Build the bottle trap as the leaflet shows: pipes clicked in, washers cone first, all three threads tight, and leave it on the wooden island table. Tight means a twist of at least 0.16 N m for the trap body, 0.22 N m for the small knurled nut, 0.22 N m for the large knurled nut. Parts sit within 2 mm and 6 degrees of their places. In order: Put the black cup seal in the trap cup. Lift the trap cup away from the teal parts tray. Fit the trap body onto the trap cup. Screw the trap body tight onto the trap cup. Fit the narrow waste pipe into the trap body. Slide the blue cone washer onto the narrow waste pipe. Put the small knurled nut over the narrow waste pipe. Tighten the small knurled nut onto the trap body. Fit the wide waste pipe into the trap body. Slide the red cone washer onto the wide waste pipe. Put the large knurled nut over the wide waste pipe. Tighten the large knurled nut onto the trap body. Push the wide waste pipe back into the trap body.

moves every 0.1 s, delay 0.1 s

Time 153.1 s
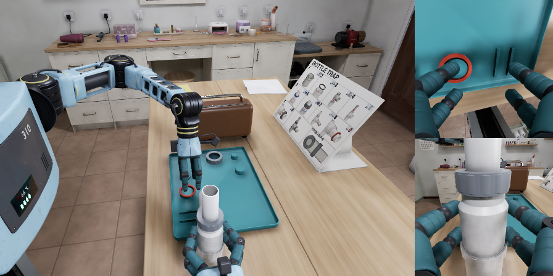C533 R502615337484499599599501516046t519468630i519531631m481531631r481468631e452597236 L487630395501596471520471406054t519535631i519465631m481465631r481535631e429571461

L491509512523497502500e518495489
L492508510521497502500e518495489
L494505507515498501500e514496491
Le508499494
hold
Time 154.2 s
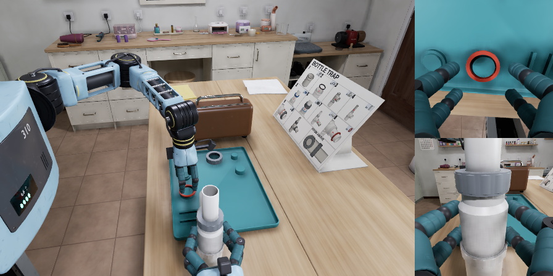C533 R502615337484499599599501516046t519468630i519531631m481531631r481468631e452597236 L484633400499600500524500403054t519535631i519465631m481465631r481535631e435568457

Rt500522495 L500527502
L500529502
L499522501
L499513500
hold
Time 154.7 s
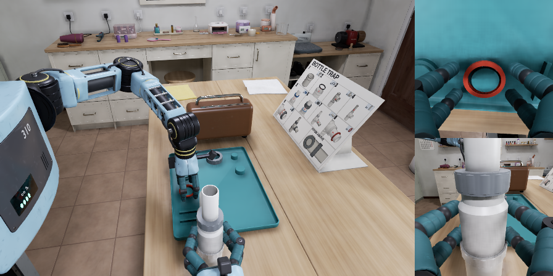C533 R502615337484499599599501516047t519468631i519531631m481531631r481468631e452597236 L484643400499600500524500403054t519535631i519465631m481465631r481535631e436572456

hold
hold
hold
L499500500500501500500t500488501i500512501m500512500r500488500
L499501500
Lt500488500i500512500m500512499r500488499
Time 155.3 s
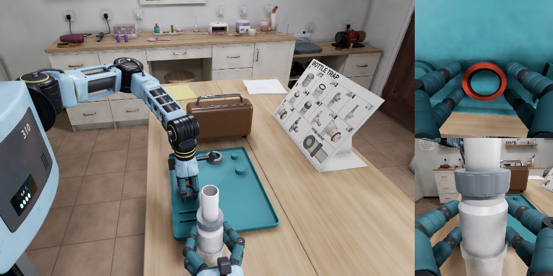C533 R502615337484499599599501516047t519468631i519531631m481531631r481468631e452597236 L484644400499600500523500403039t519527632i519472632m481472632r481528632e436573456

L499500500500501500500t500498499i500504499m500505499r500496499
Lt500496498i500507497m500509497r500492498
L499500500500501500500t500495498i500509497m500511497r500490497
L499500500500501500500
L499498500
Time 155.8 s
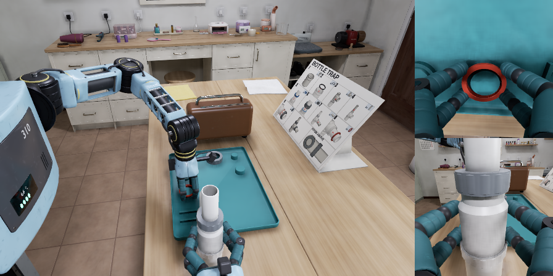C533 R502615337484499599599501516047t519468631i519531631m481531631r481468631e452597236 L484644400499600500522500402035t519526631i519475631m481474631r481526631e436573456

L499491500496499500500r500491498
L499483500491497499500
L500479500485496499500
L501478499480496499500
L503480496476496499500
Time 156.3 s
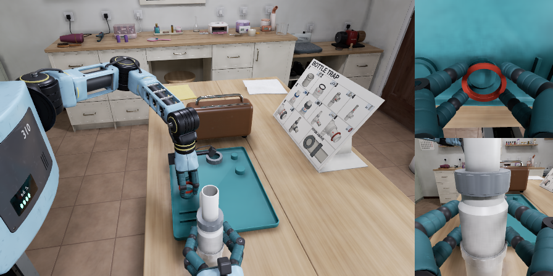C533 R502615337484499599599501516047t519468631i519531631m481531631r481468631e452597236 L484639400500599489525490404034t519525631i519475631m481474631r481526631e433572458

L505481494475496499500
L507483492474497499500
L508485490474497499500
L508486489474497499500
L508486488475497500500
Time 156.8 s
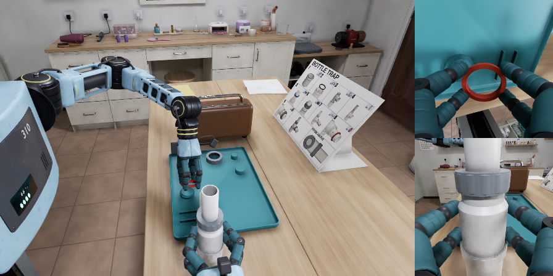C533 R502615337484499599599501516047t519468631i519531631m481531631r481468631e452597236 L487632396502588453529454416034t519525631i519475631m481474631r481526631e423573463

L508486488475497500500
L508487488474497500500
L508488488474497500500
L508488488474497500500
L508487488474497500500
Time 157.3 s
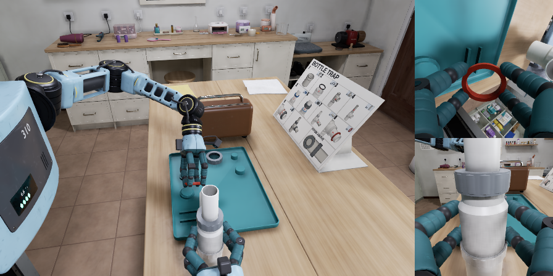C533 R502615337484499599599501516047t519468631i519531631m481531631r481468631e452597236 L491627390504566425532428438034t519525631i519475631m481474631r481526631e421577464

L507487488474497501500
L508488487474498501500
L508488487474498501500e506516494
L508488487474498501500
L508488487475498501500
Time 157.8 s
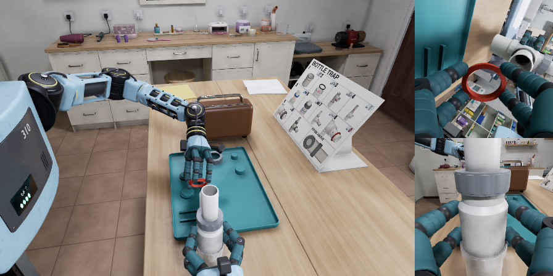C533 R501615337484499599599501516047t519468631i519531631m481531631r481468631e452597236 L494622385505539408535413465034t519525631i519475631m481475631r481526631e422582462

L508489486475499501500
L507489485475499501500
L507490483478499501500
L506491482483499501500
L503494486
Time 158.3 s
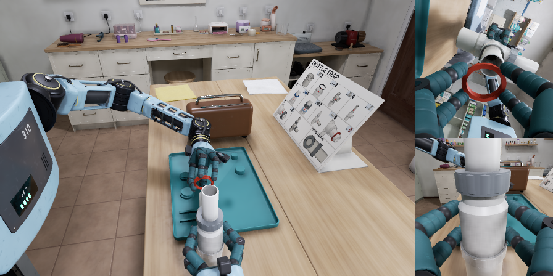C533 R502615337484499599599501516047t519468631i519531631m481531631r481468631e452597236 L498617378506507400536407496034t519525631i519475631m481475631r481526631e425590458

L501497491495500500500
L499498496
L499499499
hold
hold
L501500488
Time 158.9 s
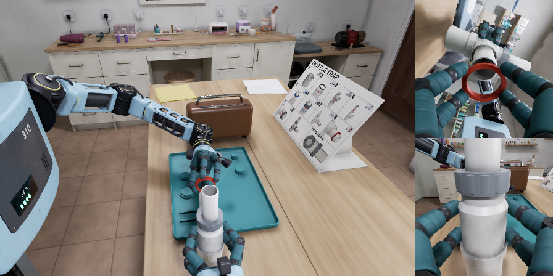C533 R502615337484499599599501516047t519468631i519531631m481531631r481468631e452597236 L499616375506500400537407502034t519525631i519475631m481475631r481526631e426594456

L503500476
L504500466
L503499461
L502499460500500500500
L501499461
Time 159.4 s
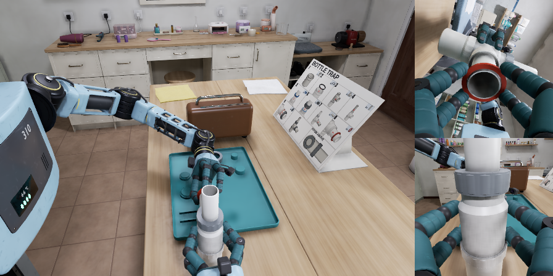C533 R502615337484499599599501516047t519468631i519531631m481531631r481468631e452597236 L500616363505500400537407502034t519525631i519475631m481475631r481526631e431596451

L501499468500501500500e515504487
L501499475e513502490
L500499485e508500494
hold
hold
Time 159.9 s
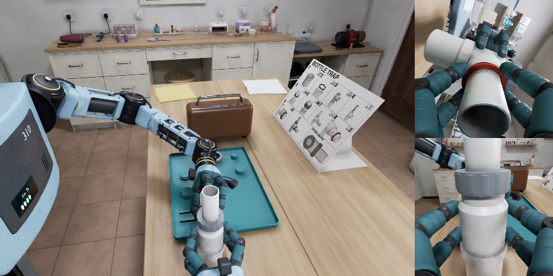C533 R502615336484499599599501516046t519468631i519531631m481531631r481468631e452597236 L501616353504500400537407502034t519525631i519475631m481475631r481526631e435597448

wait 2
Lt500496499i501505499m501507498r501493498
L499500499500500499500t500499500i500502500m500502500r500498500
Lt500501500i500499500m500499500r500501500
L499500502t500504500i500497500m500497500r500504500
L498499515t500505500i500495500m500495500r500505500
R498499501 L497499531t500513500i500486500m500486500r500513500
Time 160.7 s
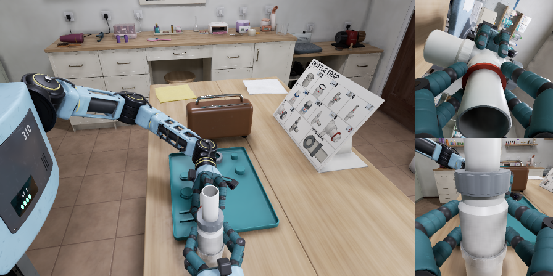C533 R502615336484499599599501516046t519468631i519531631m481531631r481468631e452598236 L501616353504500400536407502039t519528631i519473631m481472631r481528631e435597448

L496499545500499501500t500511500i500488500m500487500
L496500551502500502500i500491500m500491500r500508500
L497500549507500506500i500497500m500497500
L498500543512500510500i500499500
L499501537516499514500
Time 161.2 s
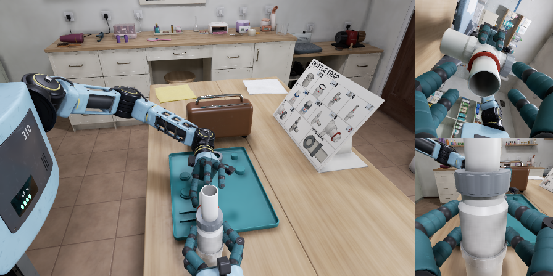C533 R501615337484499599599501516046t519468631i519531631m481531631r481468631e452598236 L500616369505503400538408499062t519539631i519461631m481461631r481539631e430594454

L500503533518498515500
L500504532519497515500
L501505531519496515500
L501505531519496515500
L502506531520495515500
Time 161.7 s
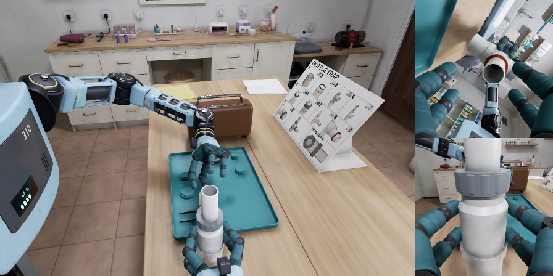C533 R501615337484499599599501516046t519468631i519531631m481531631r481468631e452598236 L500618383505527404556420480062t519539631i519461631m481461631r481539631e427584459

L502506531520494515500e502478504
L502506531520493514500
L502506530520493513500
L502506530520492513500
L502506530519491513500
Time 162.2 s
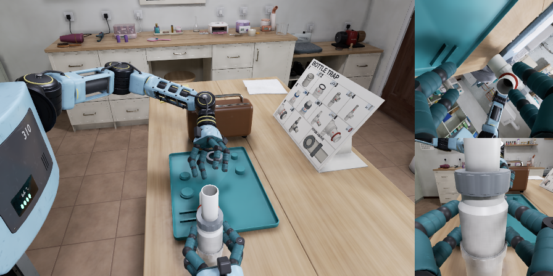C533 R501615337484499599599501516046t519468631i519531631m481531631r481468631e452597236 L501621396504553415573441467062t519539631i519461631m481461631r481539631e426576462

L501506530520491512500
L502505530520490511500
L502506531520490511500
L502506530520489511500
L502507530520489510500
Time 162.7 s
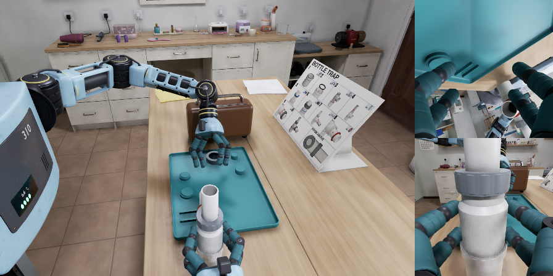C533 R501615337484499599599501516046t519468631i519531631m481531631r481468631e452597236 L502624409503574433586464464062t519539631i519461631m481461631r481539631e427571462

L502506529520488509500
L502506530520488508500
L501507530520487508500
L502507530520487507500
L502507529520486506500
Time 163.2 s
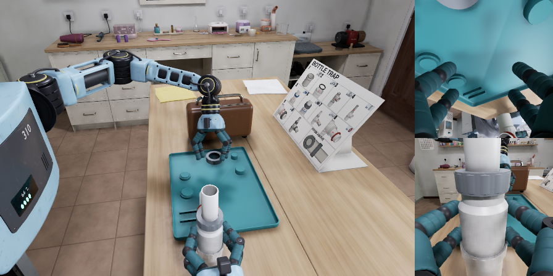C533 R501615337484499599599501516046t519468631i519531631m481531631r481468631e452597236 L503627423502591459596487474062t519539631i519461631m481461631r481539631e429567461

L502507528520486505500e508490495
L502507528520486504500
L502507528520486504500
L502507528520487503500
L502506525518488502500
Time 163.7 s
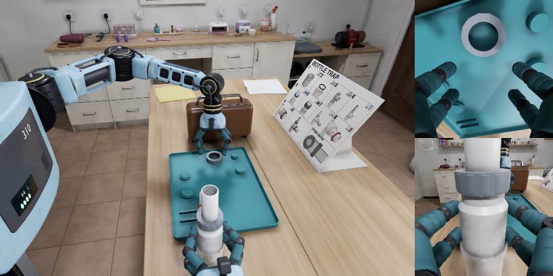C533 R501615337484499599599501516046t519468631i519531631m481531631r481468631e452597236 L504630434501598482600498490062t519539631i519461631m481461631r481539631e431564460

L500504518513492501500
hold
L499500503
hold
hold
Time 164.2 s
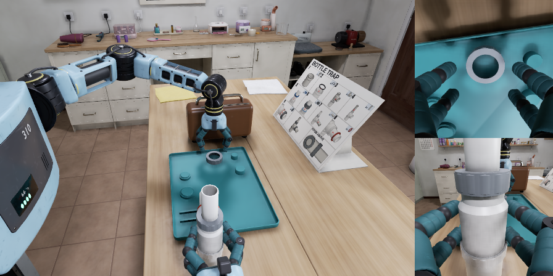C533 R501615337484499599599501516046t519468631i519531631m481531631r481468631e452597236 L505632441500600499600500501062t519539631i519461631m481461631r481539631e432563459

L500514500
L501528500
L500535500
L500531500
L499521500
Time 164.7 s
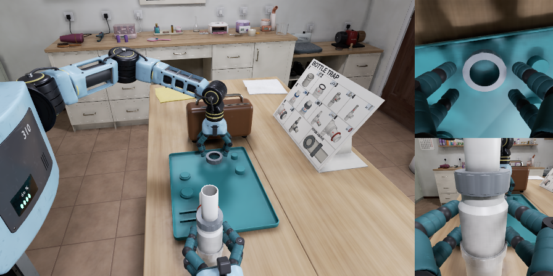C533 R501615337484499599599501516046t519468631i519531631m481531631r481468631e452597236 L506640442499600499600501501062t519539631i519461631m481461631r481539631e434566458

hold
hold
hold
hold
Lt499494500i500506500m500506500r500494500
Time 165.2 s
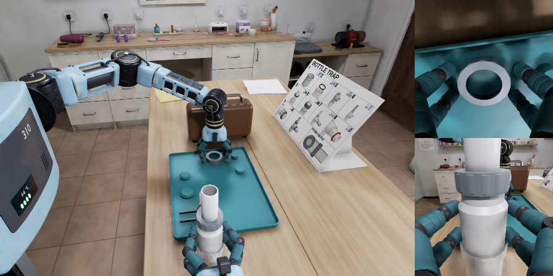C533 R501615337484499599599501516046t519468631i519531631m481531631r481468631e452597236 L506644442500600499600500501062t519539631i519461631m481461631r481539631e435567458

L499499501t499488500i500512500m500512500r500488500
Lt500488500i500512500m500512500r500488500
L499499501500501500500t500498500i500503500m500502500r500497500
Lt500495499i500509498m500509498r500491498
L499497500t500489497i500519495m500519495r500482495
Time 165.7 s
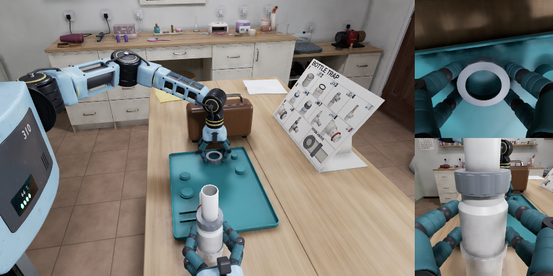C533 R501615337484499599599501516046t519468631i519531631m481531631r481468631e452597236 L506644442500600499600500501047t519531631i519468631m481468631r481531631e435567458

L498488499496498500500t500484496i500525493m500526493r500476493
L498478497492496500500m500524493
L497473490486494500500
L496473483481492500500r500477493
L495478476478492500500
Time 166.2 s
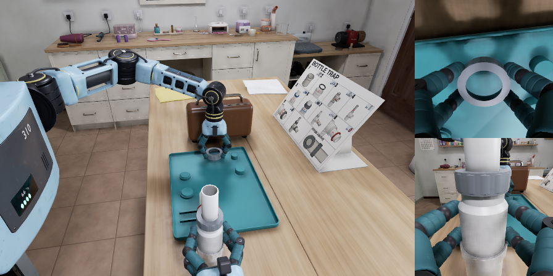C533 R501615337484499599599501516046t519468631i519531631m481531631r481468631e452597236 L505638440500599489600501505043t519529630i519471631m481470631r481530631e433566459

L495483471477492500500
L495486468477492501500
L496488466476492502500
L496489466476492503500
L496488466476492503500
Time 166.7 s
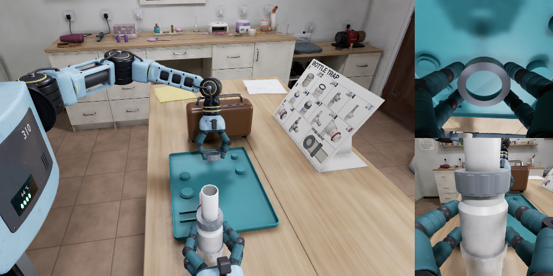C533 R501615337484499599599501516046t519468631i519531631m481531631r481468631e452597236 L504631426502590456598506517042t519529630i519471631m481470631r481530631e429568461

L495489466476493503500
L495489466475493503500e498507501
L495489466475493504500
L495489466475493504500
L495489466476494505500
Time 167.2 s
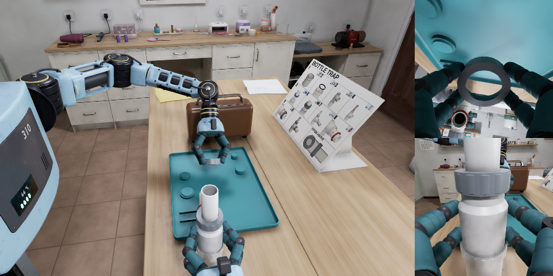C533 R501615337484499599599501516046t519468631i519531631m481531631r481468631e452597236 L503626413504573432596516522042t519529630i519471631m481470631r481530631e427570462

L495489465476495505500
L495489465476495505500
L495490465476495506500
L495490465475496506500
L494490465475496506500
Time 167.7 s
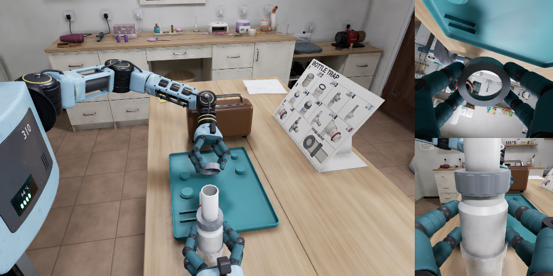C533 R501615337484499599599501516046t519468631i519531631m481531631r481468631e452597236 L501621399505547412593530522042t519529630i519471631m481470631r481530631e426575462

L495489465475497507500
L494489464476497507500
L495489464476498507500
L495490465477498507500
L496491466480499506500
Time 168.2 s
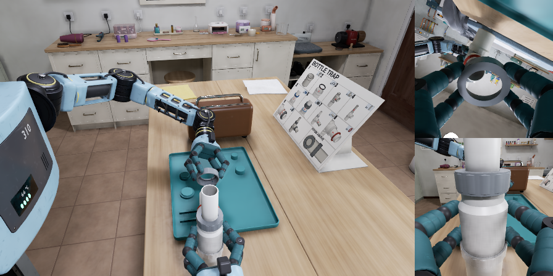C533 R501615337484499599599501516046t519468631i519531631m481531631r481468631e452597236 L500616385505516401589545512042t519529630i519471631m481471631r481529630e427582460

L497493469484499504500
L498496478
hold
hold
hold
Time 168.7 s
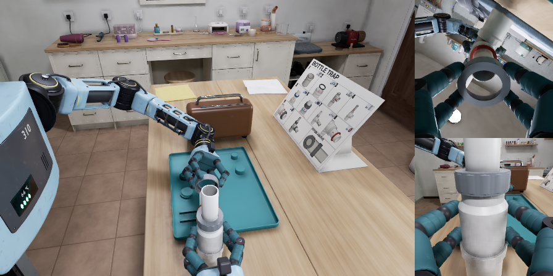C533 R501615337484499599599501516046t519468631i519531631m481531631r481468631e452597236 L499614375506499400586550505042t519529630i519471631m481471631r481529630e430588456

hold
L499499488t499483495i501527490m501527491r501473491e506499497
L499499476t499479493i501533486m501533487r501466487
L500499465t499478493i501534486m501534486r501465486
L500499461i501534486m501534486r501465486
L500499462i501534486m501534486r501465486
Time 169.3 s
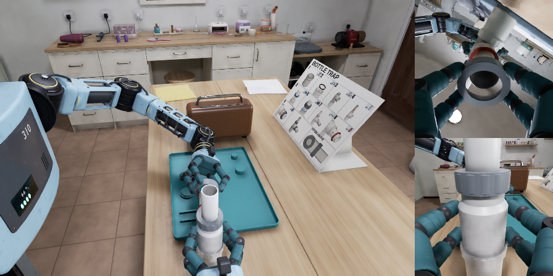C533 R501615337484499599599501516046t519468631i519531631m481531631r481468631e452597236 L500614369506499400586550505041t519528630i519471630m481471631r481529630e432589455

L500499465i501534486m501534486r501465486
L500500471i501534486m501534486r501465486
L500500478500500497500i501534486m501534486r501465486
L500500486501500479500i501534485m501534486r501465486
L499499493502500459500i502534485m502534486r502465486
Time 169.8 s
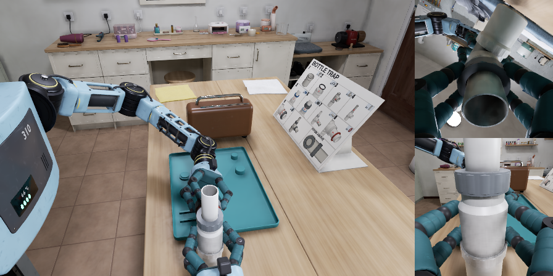C533 R501615337484499599599501516046t519468631i519531631m481531631r481468631e452597236 L500614356506499400587550504041t519528630i519471631m481471630r481529630e436591450

L499499498503499443500i502534486m502534487r502465486
L499499499504499436500i502534486m502534486r502465486e495513497
L499500499504499433500i502534486m502534486r502465486e495513496
L499500499504499432500i502534486m502534487r502465486
L499500499504499431500i502534486m502534487r502465486
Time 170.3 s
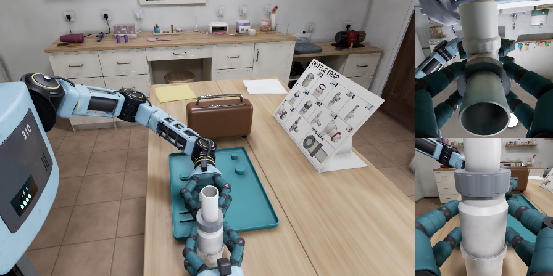C533 R501615336483499599599501517046t519468631i519531631m481531631r481468631e452597236 L500615354505499400598481505041t519528630i519472630m481471630r481529630e435596449

L499500500504499431500i502534486m502534487r502465486
L498499500504500431500i502534486m502534487r502465486
L498500500504500432500i502534486m502534487r502465486
L499500500504500432500i502534486m502534487r502465486
L499500500504499432500i502534486m502534487r502465486e495514493
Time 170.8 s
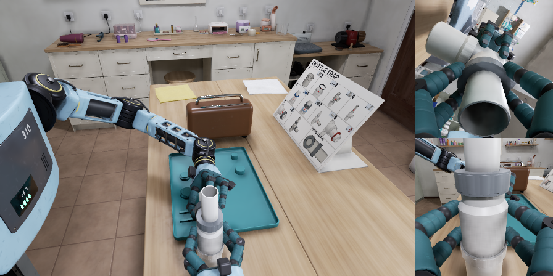C533 R501615336483499599599501517046t519468631i519531631m481531631r481468631e452597236 L500616354504500400541409502041t519528630i519472630m481471630r481529630e432603446

L499500500504499431500i502534486m502534487r502465486e495514493
L498500500504500431500i502534486m502534487r502465486e495514492
L498500500504500432500i502534486m502534487r502465486e495515490
L499500500503500436500i502534486m502534487r502465486e495513490
L499500500502500453500i502534486m502534487r502465486
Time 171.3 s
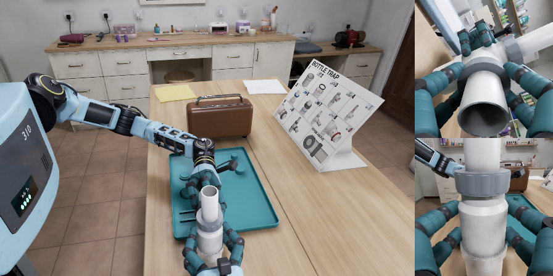C533 R501615336483499599599501517046t519468631i519531631m481531631r481468631e452598236 L501616354505501400441420496041t519528630i519472630m481471630r481529630e429609443

Li502534486m502534487r502465486
Li502534486m502534487r502465486
Li502534486m502534487r502465486
Li502534486m502534487r502465486
Li502534486m502534487r502465486
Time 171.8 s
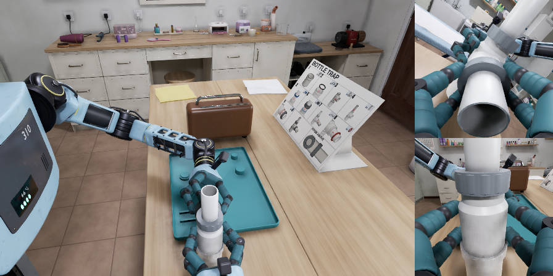C533 R501615336483499599599501517046t519468631i519531631m481531631r481468631e452597236 L502616354505501400419442496041t519528630i519471630m481471630r481529630e429611442

Lt499489497i501518495m501518495r501481495
Lt500499500i500499500m500499500r500501500
Ri501465485m501465485r501535487 L499499500500499513500t500502500i500498500m500498500r500502500
L499499500499499534500t500504500i500496500m500496500r500504500
L499500500497500554500t500509500i500492500m500492500r500509500
L499499500496500566500t499510501i500490500m500491500r500510500
L499499500496500572500t499507501i500492500m500494500r500507500
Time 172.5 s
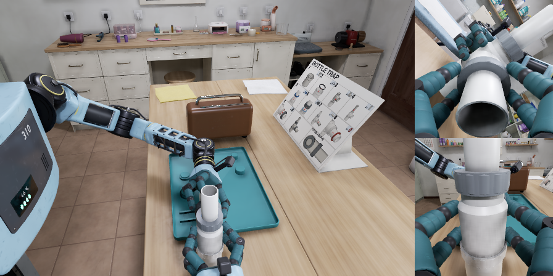C533 R501615337484499599599501516046t519468631i519530631m481530631r481468631e452597236 L501616354505501400447415497054t519535630i519465631m481465631r481535631e429609443

L498499500496500573500i500497500r500503500
L498500501496500574500e508482509
L498499501496500574500
L499499501496500574500
L499499501496500574500
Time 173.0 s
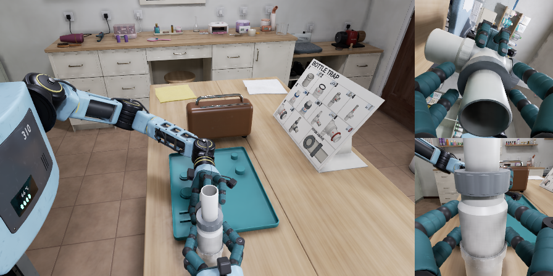C533 R501615337484499599599501516046t519468631i519530631m481530631r481468631e452597236 L500616354505499400555416503064t518540631i519460631m481461631r481540631e432601447

L499499500496500574500
L499499500496500574500
L499499500496500573500
L499499500496500573500e511481503
L499500500496500574500
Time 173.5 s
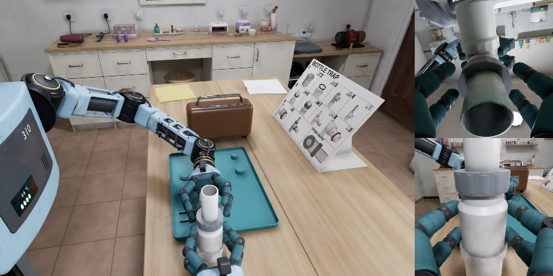C533 R501615337484499599599501516046t519468631i519530631m481530631r481468631e452597236 L500614354506499400600505506064t518540631i519460631m481461631r481540631e435595449

L499499501496500574500
L499499501496501574500
L499499500496501574500
L499499500496500574500
L499500500496500573500
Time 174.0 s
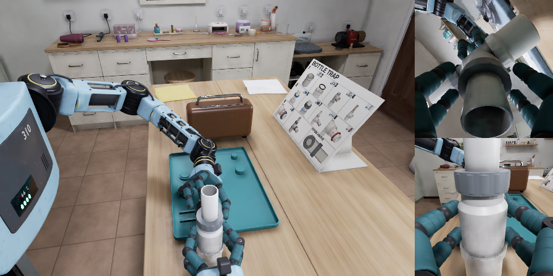C533 R501615337484499599599501516046t519468631i519530631m481530631r481468631e452597236 L501614354506499400554584503064t518540631i519460631m481461631r481540631e438589450

L499500500496500573500e510482498
L499500500495500573500e511481497
L499499500496500574500
L499499500496500574500
L499499500496500574500
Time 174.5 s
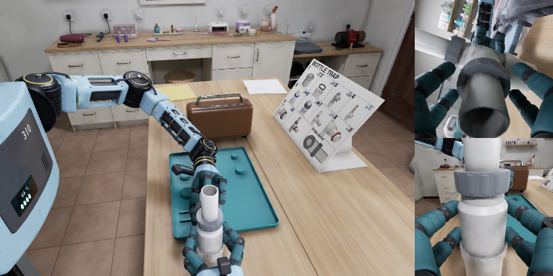C533 R501615337484499599599501516046t519468631i519530631m481530631r481468631e452597236 L502614354507500400446584496064t518540631i519460631m481461631r481540631e442581449

L498500500496500574500
L499500500496500561500
L499499500498500539500
hold
hold
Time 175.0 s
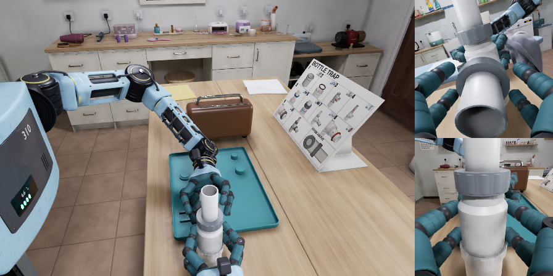C533 R501615337484499599599501516046t519468631i519530631m481530631r481468631e452597236 L502615354506501400403525494064t518540631i519460631m481461631r481540631e445576448

hold
hold
Lt500494500i500506500m500506500r500494500
Lt500488500i500512500m500512500r500487500
L498500500500500499500t500488500i500512500m500512500
L498500500500500495500i500508500m500507500r500492500
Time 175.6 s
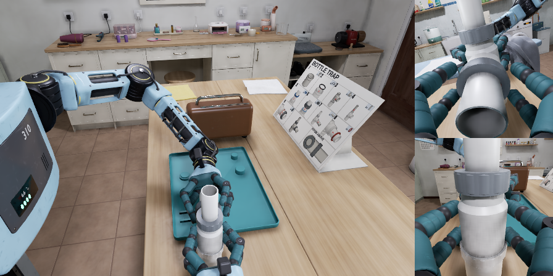C533 R501615337484499599599501516046t519468631i519530631m481530631r481468631e452597236 L502615354506501400403524494055t518535631i519464631m481465631r481535631e445576448

L498500500501500476500t500495499i500510499m500510499r500491499
L499499500502500454500t500486496i500524493m500525493r500476493
L499499500503500438500t500477492i500537485m500537485r500464485
Rm501466486r501536486 L499499500504500430500m500537485e494514502
L499500501504500427500i500535486r500465486
